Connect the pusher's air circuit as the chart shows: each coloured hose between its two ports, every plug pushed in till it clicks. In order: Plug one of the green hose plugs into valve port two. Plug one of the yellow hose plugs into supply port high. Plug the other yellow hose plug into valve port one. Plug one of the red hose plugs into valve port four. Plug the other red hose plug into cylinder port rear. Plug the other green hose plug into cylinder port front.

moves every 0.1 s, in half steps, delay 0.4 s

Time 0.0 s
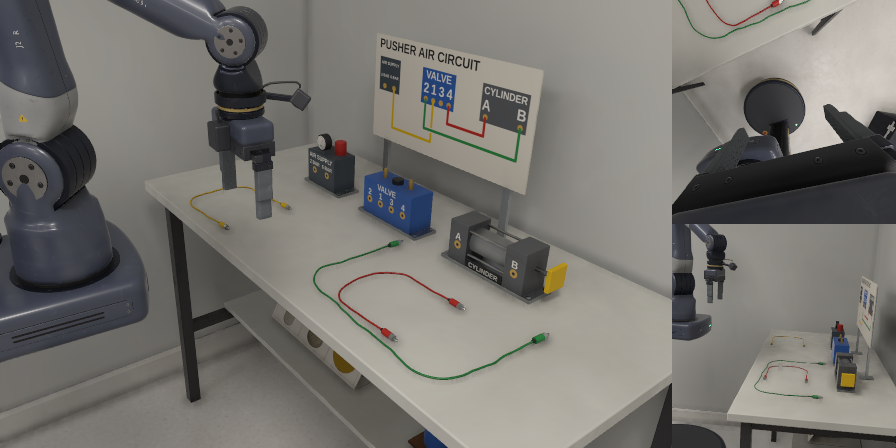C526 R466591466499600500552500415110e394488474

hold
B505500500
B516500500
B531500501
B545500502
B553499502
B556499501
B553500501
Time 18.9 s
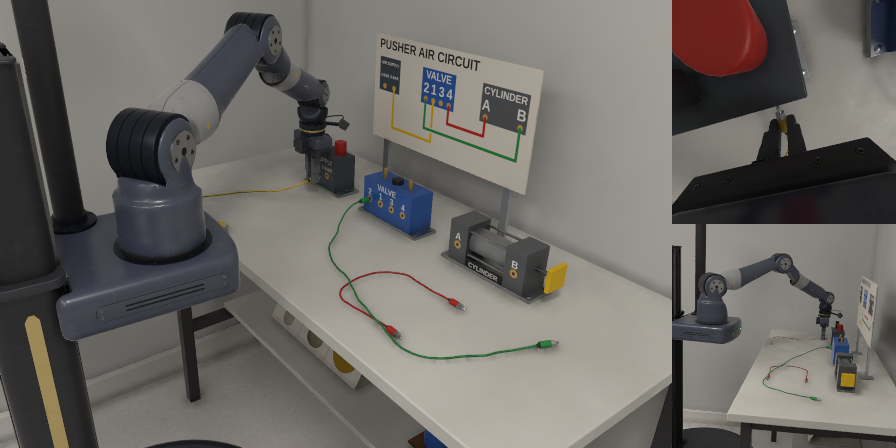C526 R484655642500600499559500419011e458551576

R508498506
R508498503
R509498505
R514496508
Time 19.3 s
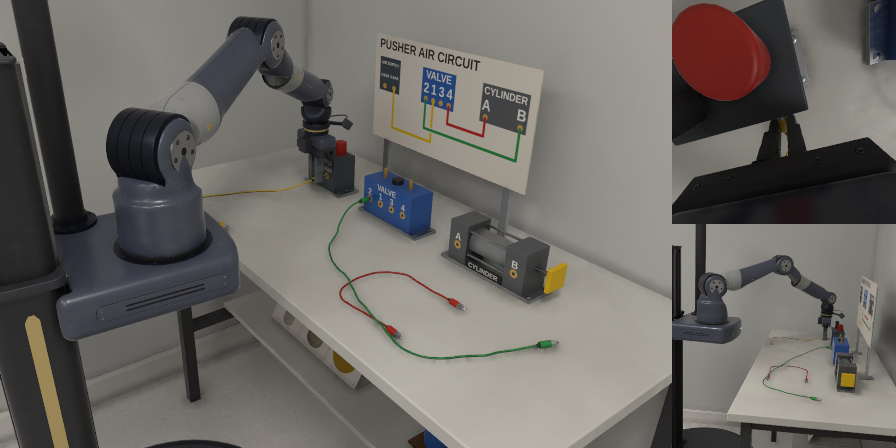C526 R486655644499600499559500419011e459553576

R517496511
R519496512
R517496511
hold
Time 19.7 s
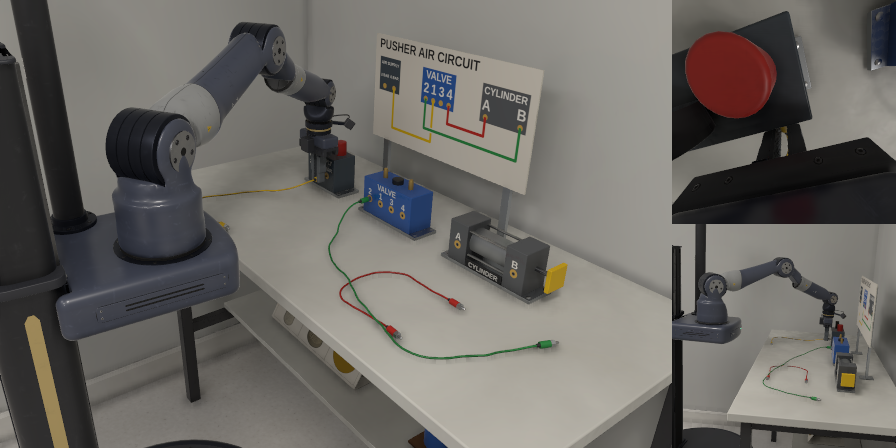C526 R488655645499600499559499419011e459556576

hold
R503498500
R496498495
R495498494
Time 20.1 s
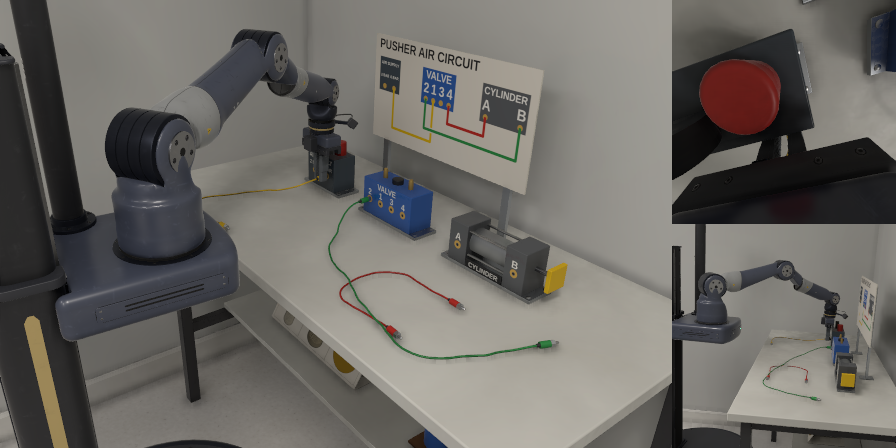C526 R489655646498600498559499419011e460559577

hold
hold
R498496493500500500513
hold
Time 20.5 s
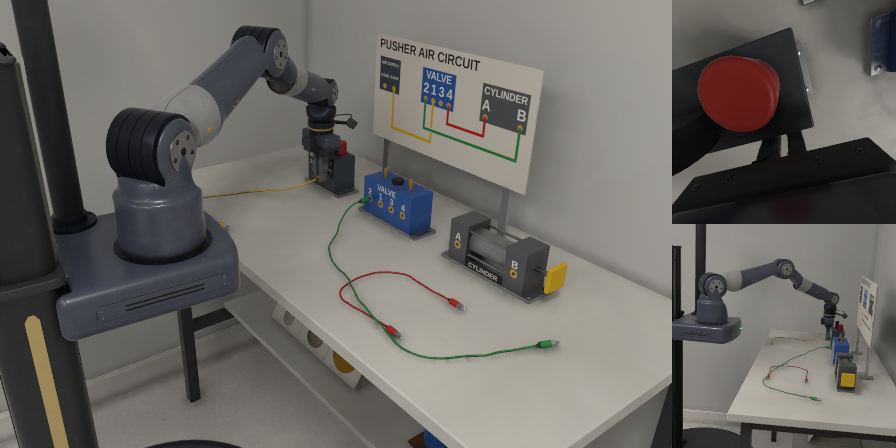C526 R489655646499600499559500419011e460557577

R498496496
hold
hold
hold
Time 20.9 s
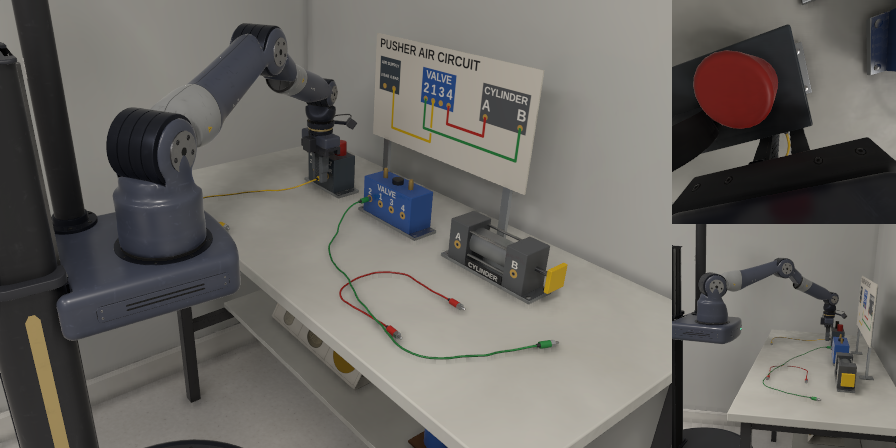C526 R489655645500600500559500419021e460556576

R484470488
R468446473500506500500
R449452455500524500500
R432480437500544500503
R424496428500556500500
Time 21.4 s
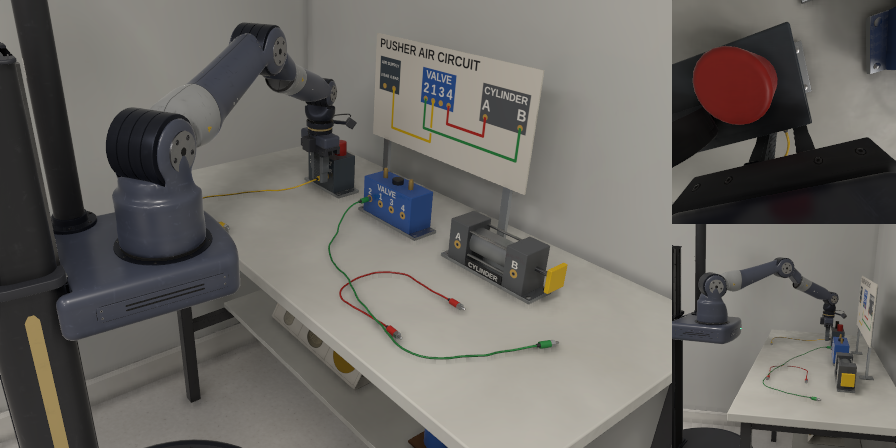C526 R489655645500600499559500419024e460556576

R424504426500562500500
R424508426499564502500
R424510426499564502500
R422510424500564500500
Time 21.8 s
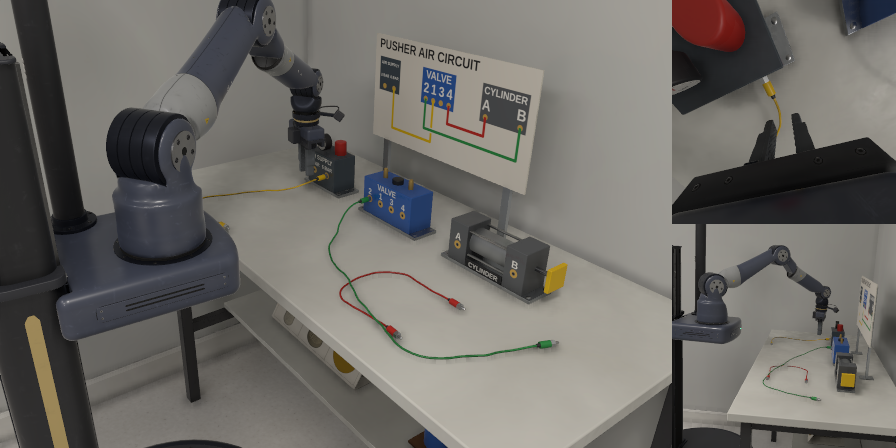C526 R478647637500600500544500410026e454539572

R422510424500564500503
R421510426499564502500
R422510427499564502500
R425508427500562500500
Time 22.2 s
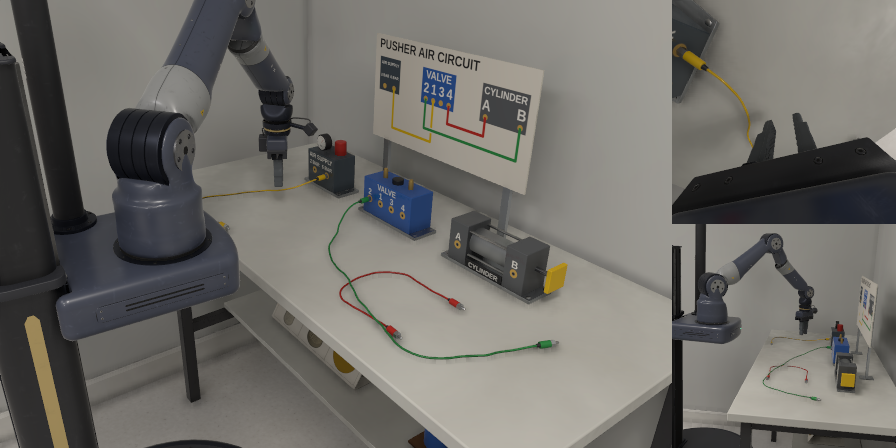C526 R461649621500600500499500400027e446527567

R431508432500558500500
R448506450499544502500
R467504467499528502500
R485502483500514500500
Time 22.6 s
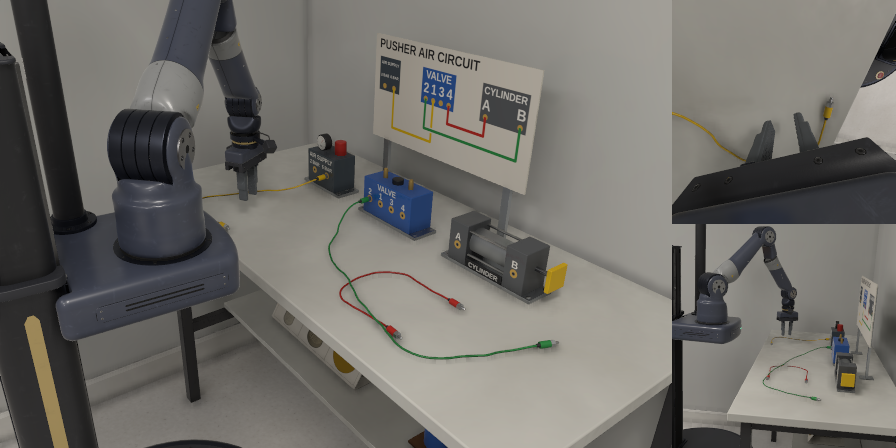C526 R444651606500600499453500412030e437519563

R493500492
hold
hold
hold
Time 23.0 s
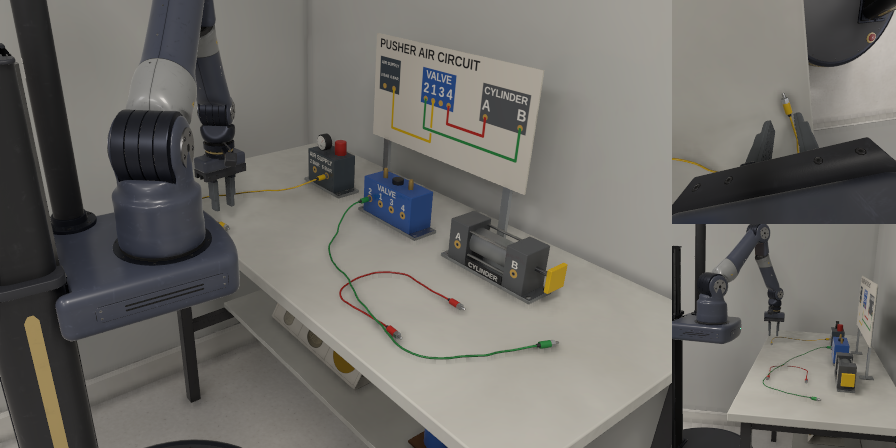C526 R433653595500600499426500432030e430516561

hold
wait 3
R501500498
hold
hold
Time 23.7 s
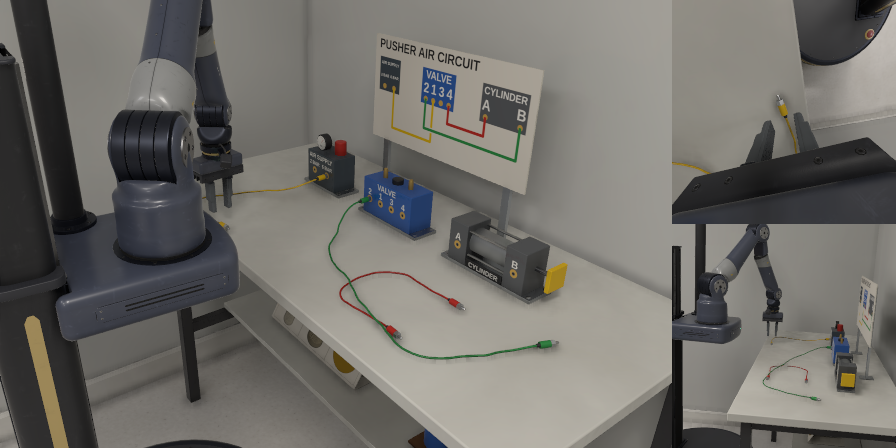C526 R432653594500600499425500434030e429516561

hold
R502518497
R502538497500496500500
R504542498
R502536497500496500500
R502528497
R500522497500500500495
R500514497
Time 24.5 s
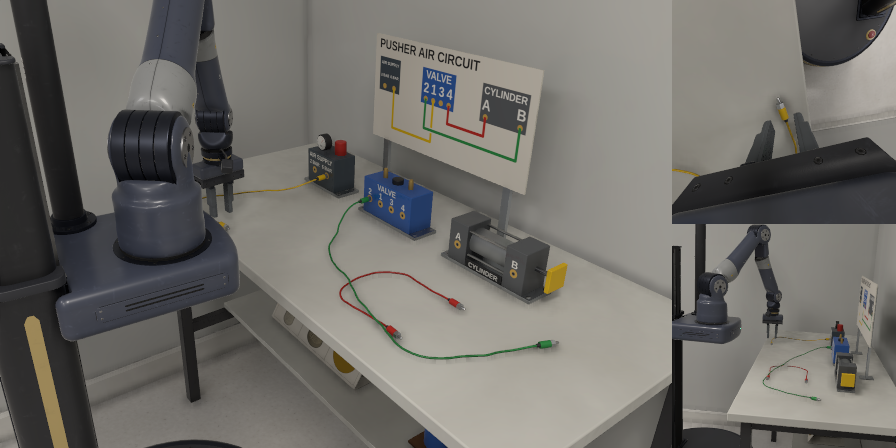C526 R432657594500600499426500433030e430519564

R500508500
hold
hold
R501500498502500501475
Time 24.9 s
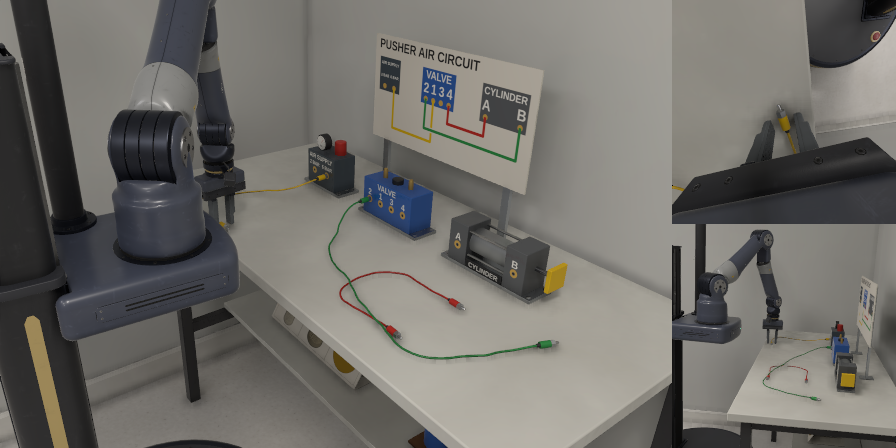C526 R432664594500600499427499432028e430524568

hold
hold
hold
hold
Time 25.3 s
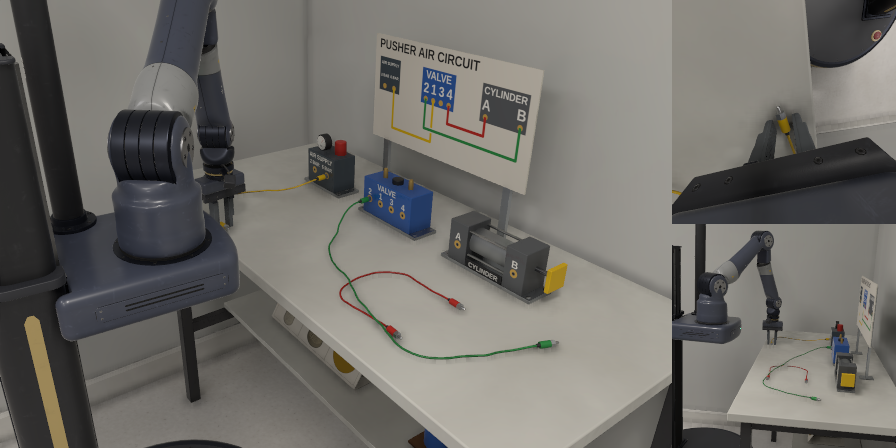C526 R432665594500600499427500432025e430525568

hold
R504466498500490500500
R513432500500478500500
R528410499500466500500
R547414498500458500500
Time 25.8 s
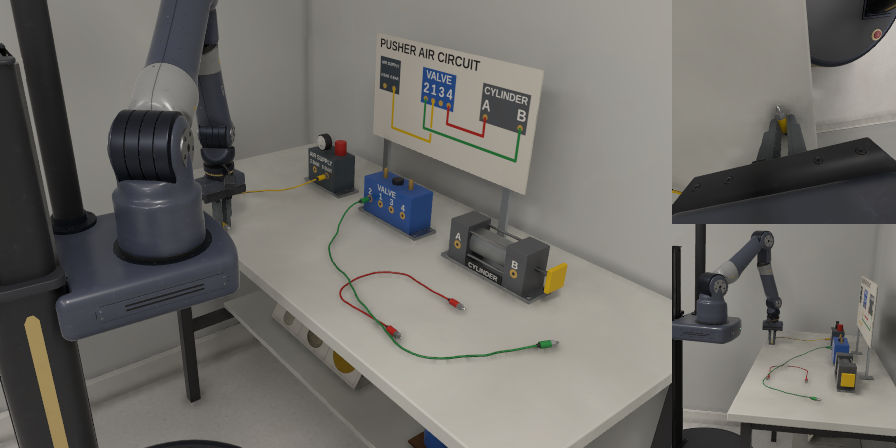C526 R433665594500600500427500432011e431525568

R576442500500452500500
R600476502498448499500
R610494502498446499500
R611498500500444500500
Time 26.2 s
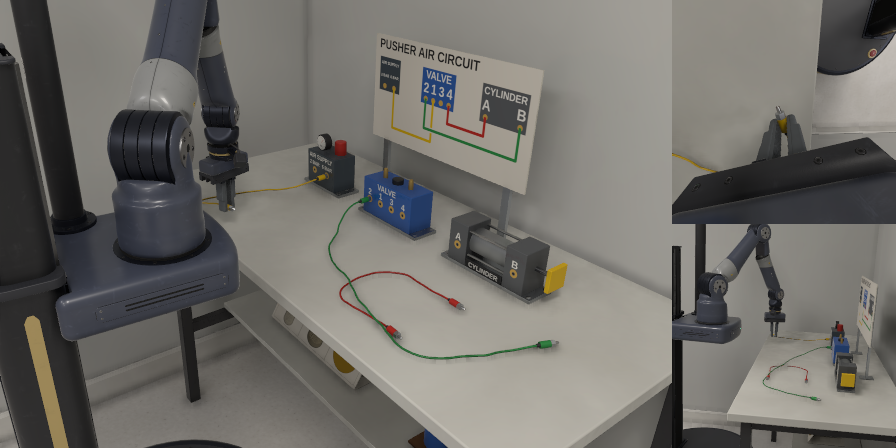C526 R437651594500600500441500419011e432516561

R612500499501446498500
R612500499501446498500
R610498499501446498500
R610500499498446499500
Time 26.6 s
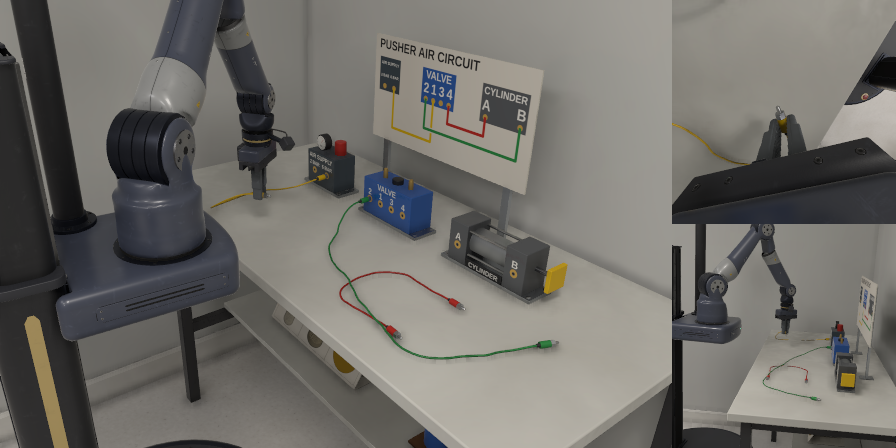C526 R458645594499600499477499403011e443512555

R610498499498444499500
R608500501500446500500
R597504502501454498500
R583512504501464498500
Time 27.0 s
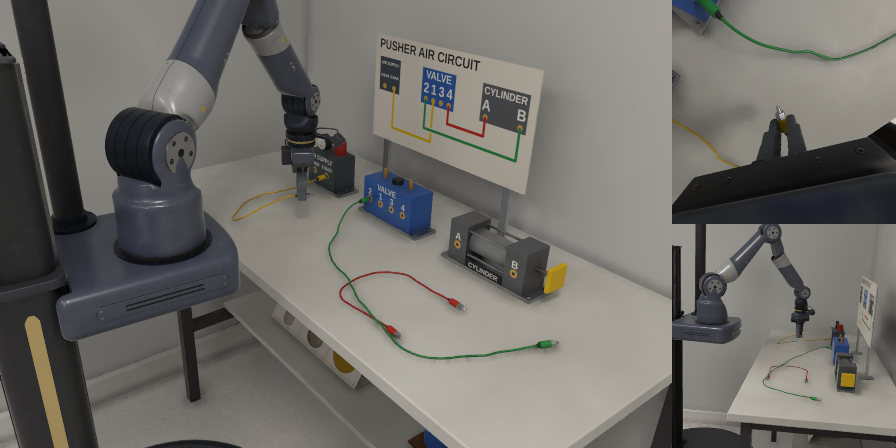C526 R482645594499600500517500401011e457516553

R567522509501478498500
R550530511500488500500
R540532511
R531528509501498498500
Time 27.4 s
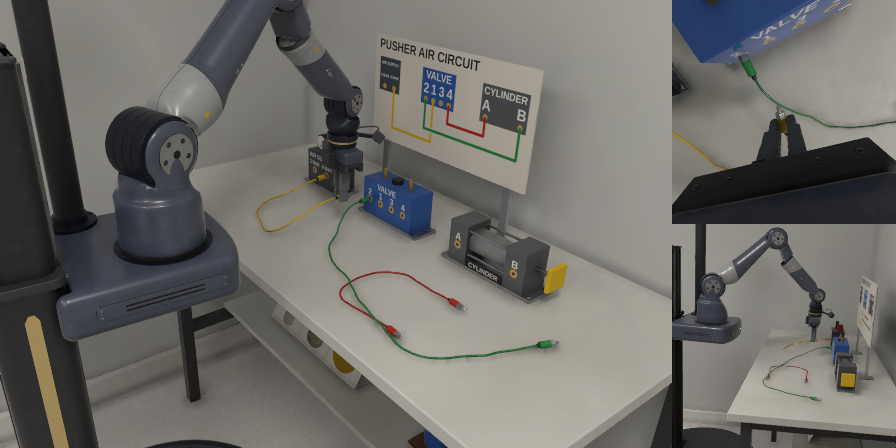C526 R504647594499600499552500414011e469522551

R519518505501498498500
R507506501
hold
hold
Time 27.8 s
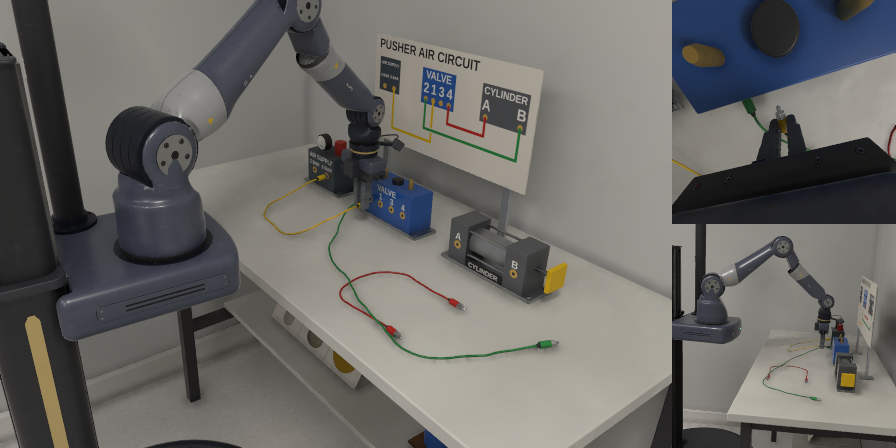C526 R515653597499600499559500419011e477531553

hold
R500498500
hold
hold
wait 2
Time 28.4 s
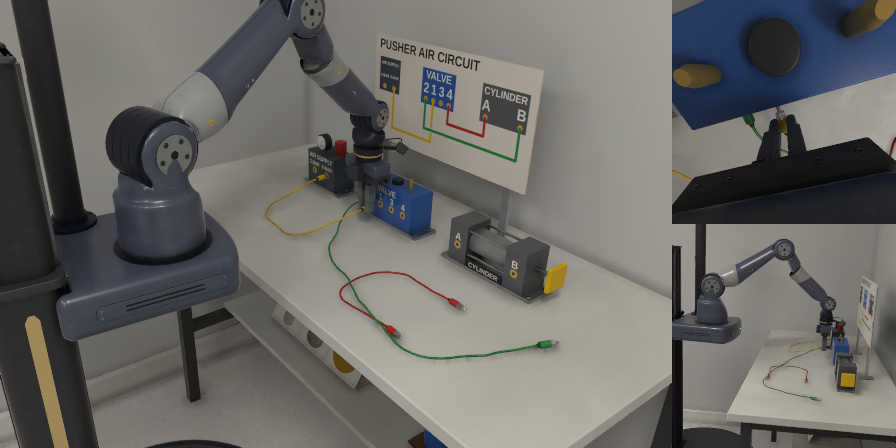C526 R517655597499600499559500419011e478534554

hold
R498498496
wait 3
R505498504
R511498509
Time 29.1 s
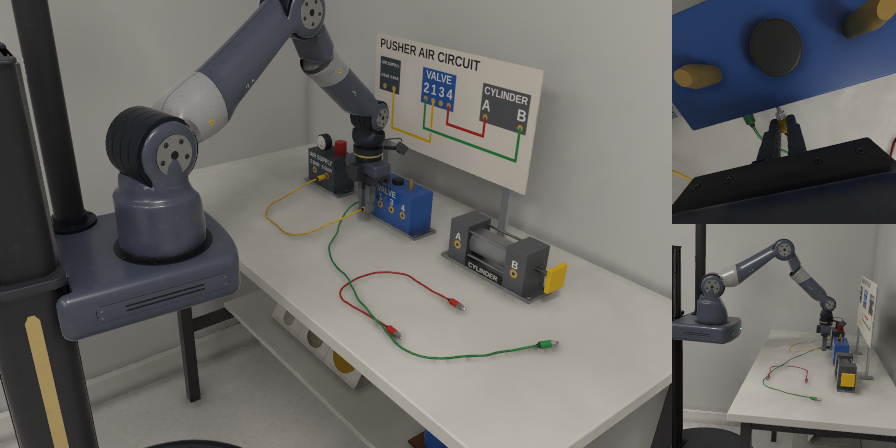C526 R517655597499600499559500419011e478534554

R512498507
R509498505
R508498503
R508498503
R511498506
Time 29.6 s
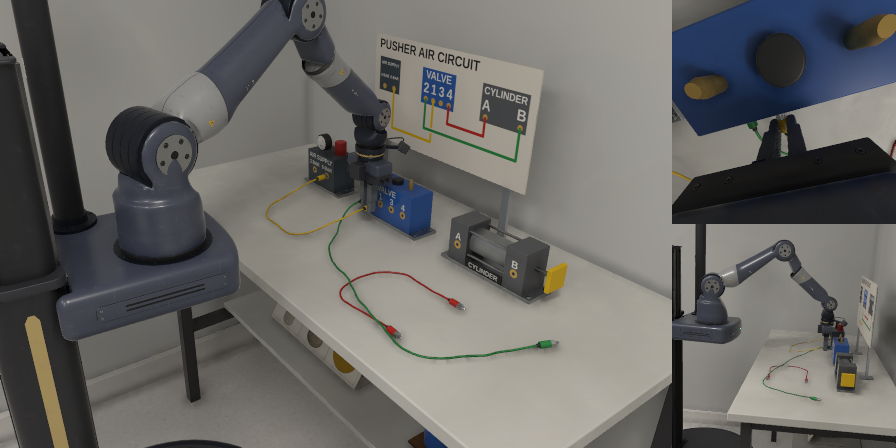C526 R518655599499600499559500419011e479535555

R514498508
R515498509
R519498512
hold
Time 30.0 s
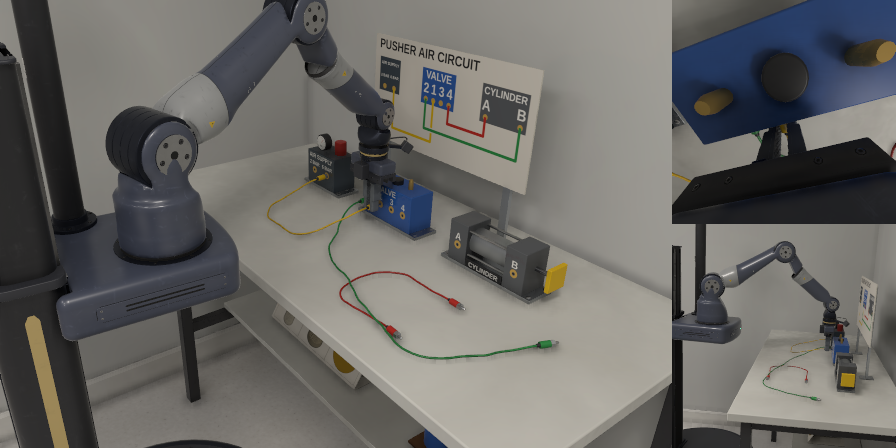C526 R520655600499600499559500419011e480537555

hold
R509498505
hold
hold
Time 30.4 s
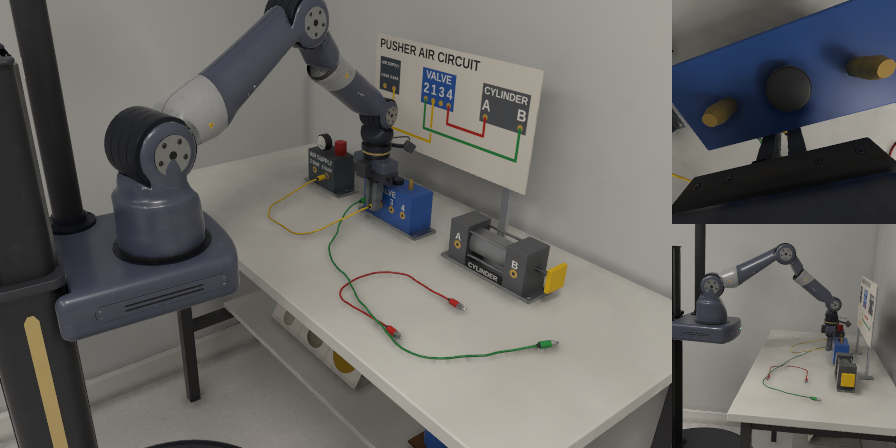C526 R522655601498600498559500419011e480539556

R503498500
R496498495
R495498494
hold
hold
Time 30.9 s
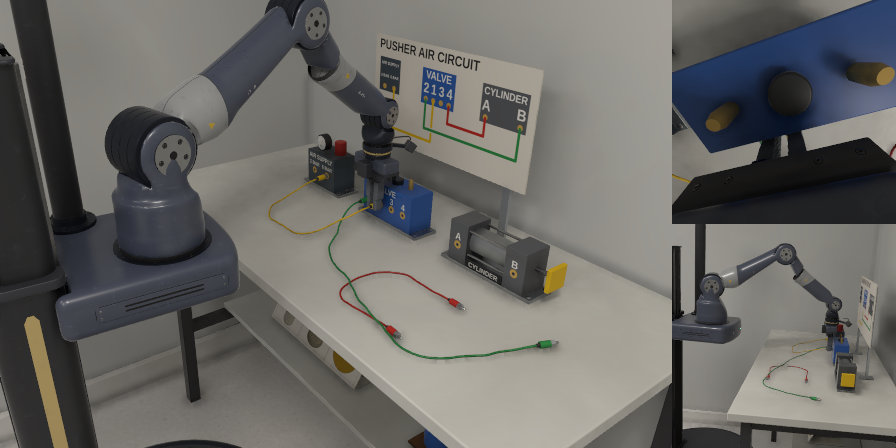C526 R522655601498600498559500419011e481539556

R495498494499500502513
hold
R498498496500500500500
hold
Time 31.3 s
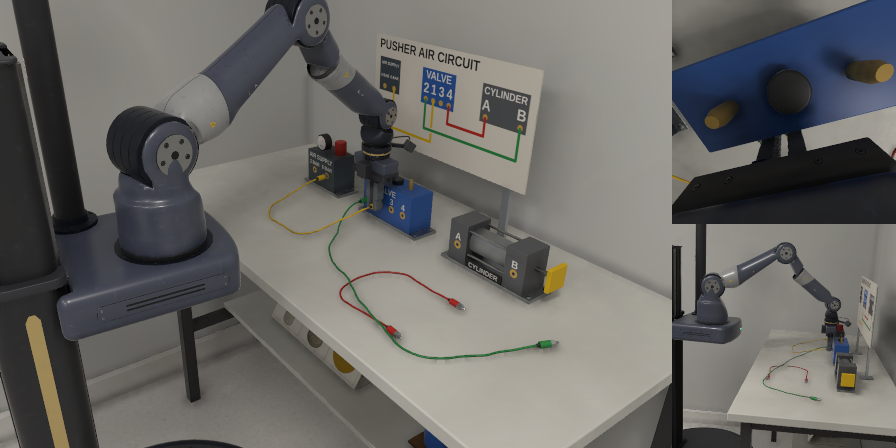C526 R522655601500600500559500419011e480538555

hold
hold
R485470486
R478446470500506500500
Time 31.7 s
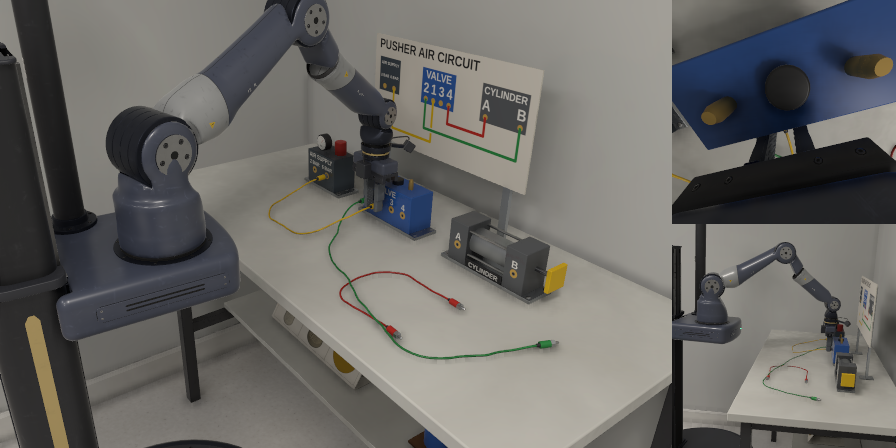C526 R521655601499600499559500419024e480538555

R496452444500522500500
R522478416500538500500
R538496403500546500500
R543504402500550500503
R545508403500552500500
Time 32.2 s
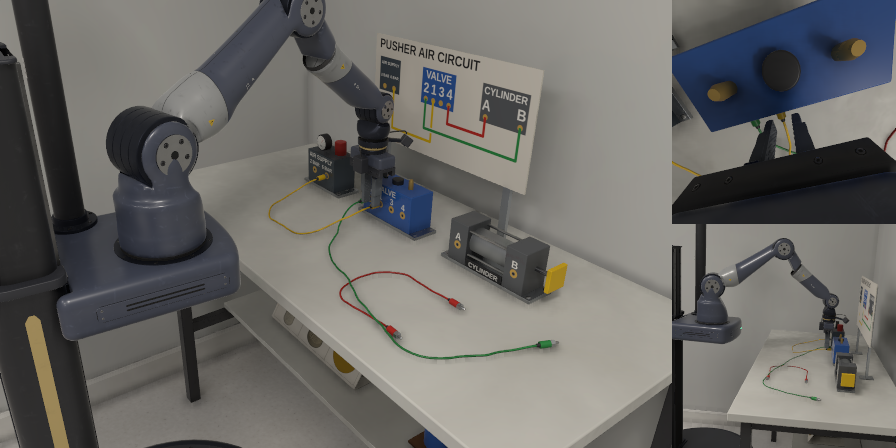C526 R519649598500600499558500419024e478531553

R543508402500552500500
R544506400500550500500
R546506402498550499500
R546506402498552499500
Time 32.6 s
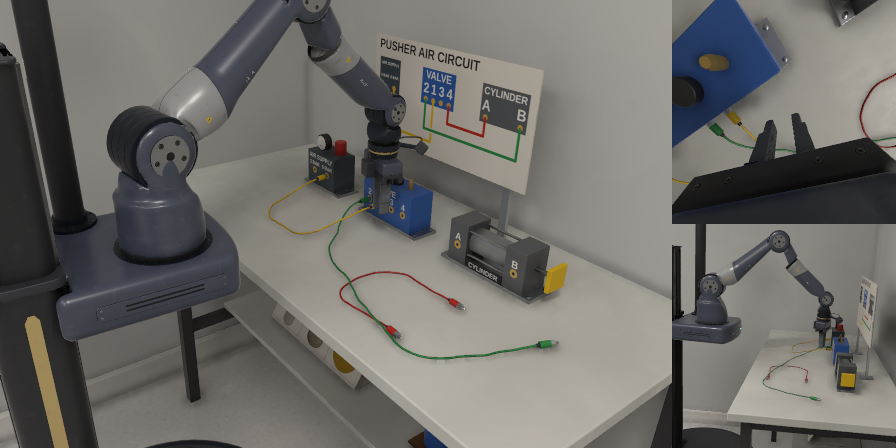C526 R525647579499600500529500404026e482525542

R543508402500552500500
R543508402500550500503
R544508400498550499500
R545506403498550499500
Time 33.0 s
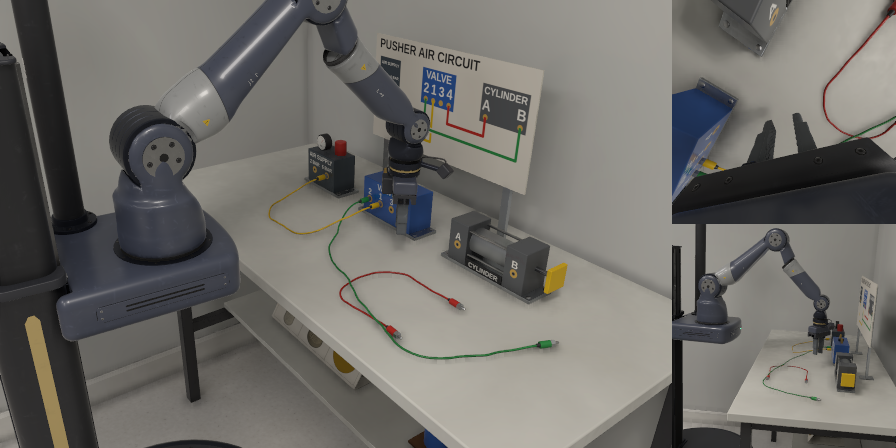C526 R535649558499600500491500400027e489524531

R544506405500550500500
R541506408500548500500
R538506415498544499500
R527504440498532499500
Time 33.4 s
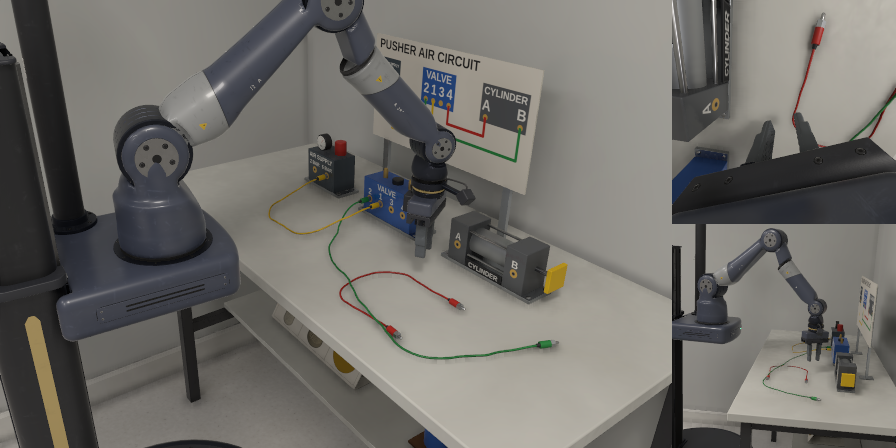C526 R544651537499600500454499411030e495525519

R514502463500520500500
R506500482
R502498494498502499500
R500498497
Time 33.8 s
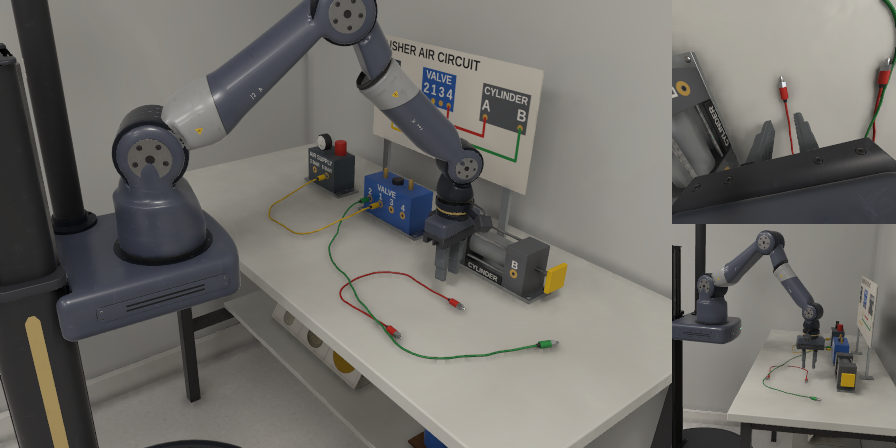C526 R553653517499600500425499433030e500528508

hold
hold
hold
hold
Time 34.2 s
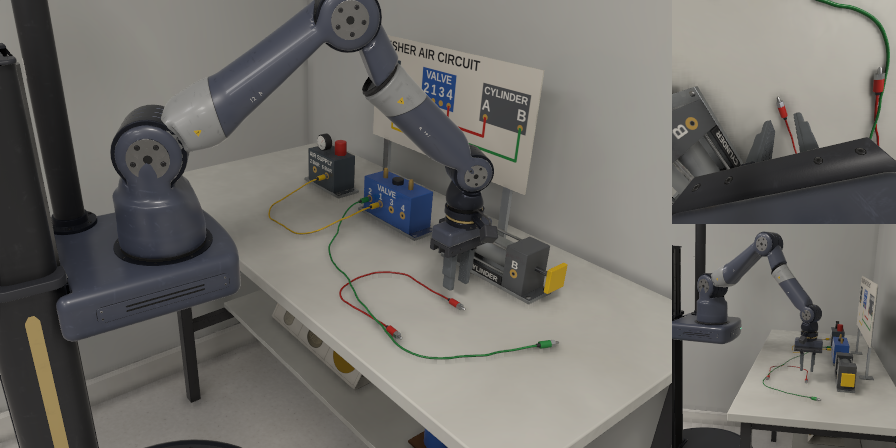C526 R556653512499600500420499441030e501529505

hold
hold
R499498502
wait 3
R497520500
R499538502
R500544503502502501500
R500536503
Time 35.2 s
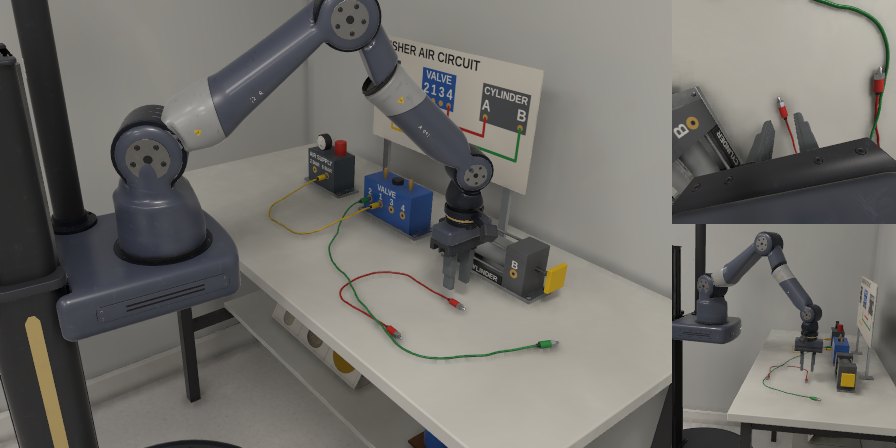C526 R556653512499600499420499441030e501529505

R500530500
R498524499498500499495
R498514499
R497506500
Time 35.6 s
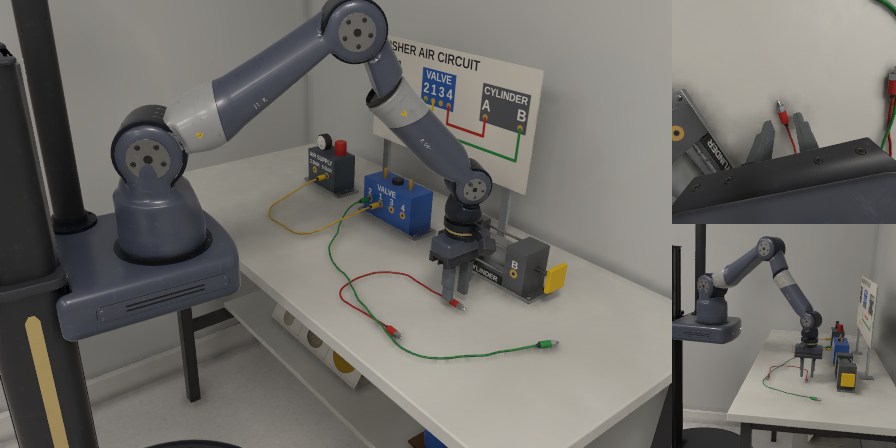C526 R556661513499600500419499441030e504534506

hold
hold
R497502500502500501475
hold
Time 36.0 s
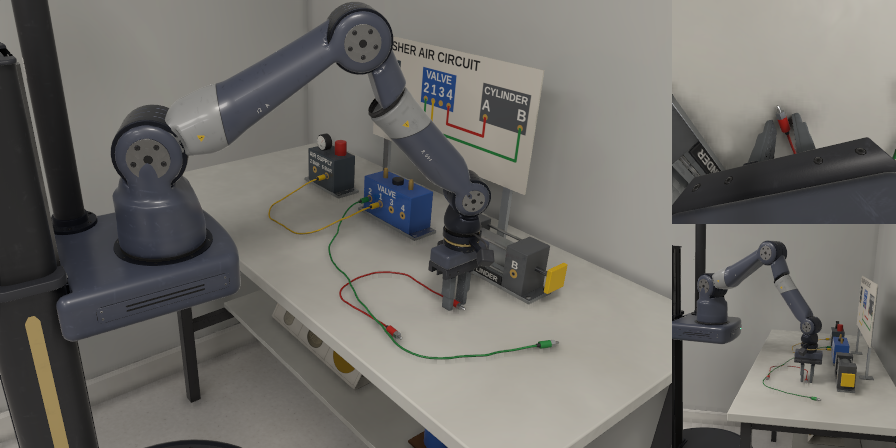C526 R556665513499600499419499441025e506538506

R497502498500500500500
hold
hold
hold
R496466502500488500500
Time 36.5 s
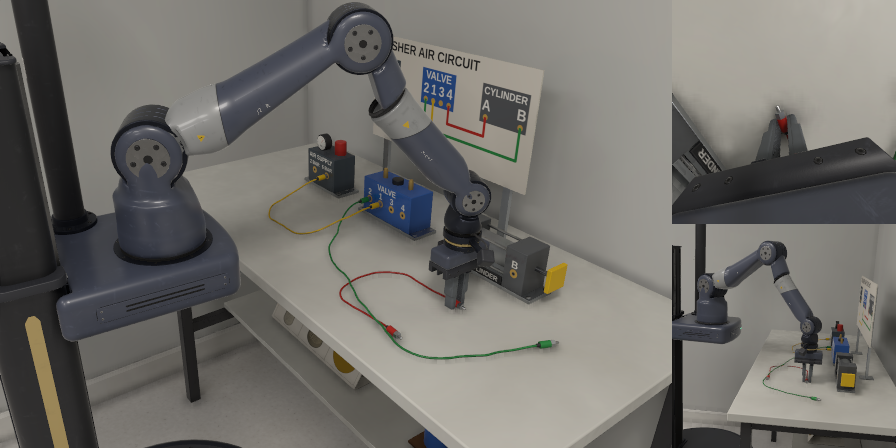C526 R556665513499600500419499441012e506538506

R493430509500474500500
R486408525500460500500
R475414542500450500500
R461446566500442500500
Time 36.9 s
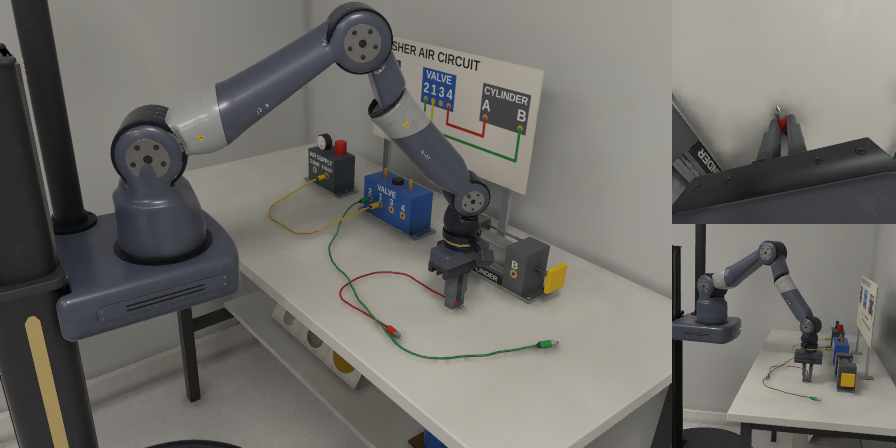C526 R555665513499600500420499440011e506538506

R448484586500438500500
R444504596499438502500
R442506597502438501500
R441506596502436501500
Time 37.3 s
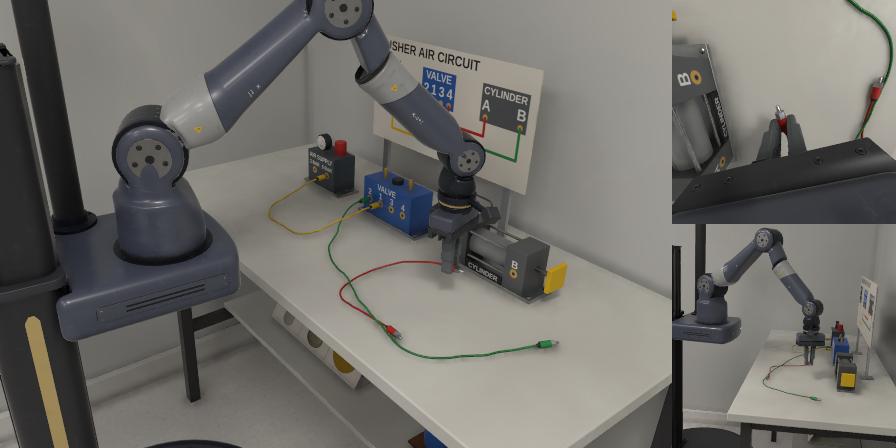C526 R552647520500600500443500418011e498526508

R442506594500436500500
R442506597500436500500
R442508594502438501500
R443508593502440501500
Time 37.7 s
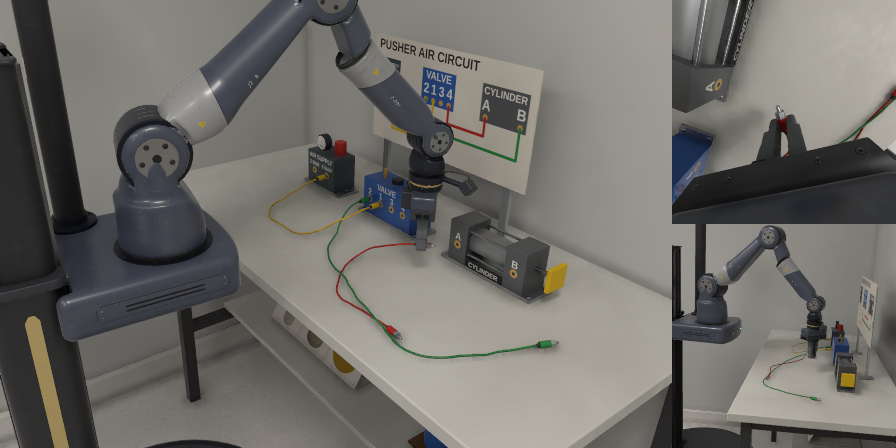C526 R540648541499600499487499401011e492522520

R450508588502444501500
R474512576502458501500
R503516558501476498500
R521518544501490498500
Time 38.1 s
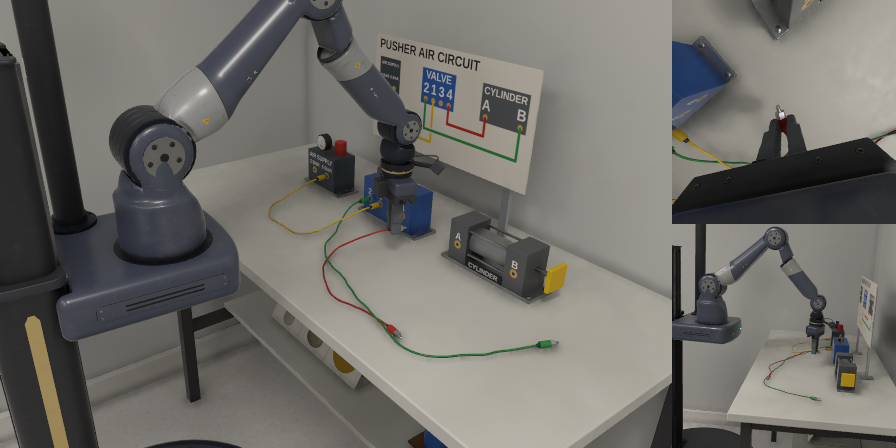C526 R528650562499600499534499406011e486522533

R521516534502496501500
R515510519
R507504508
R502498501501500498500
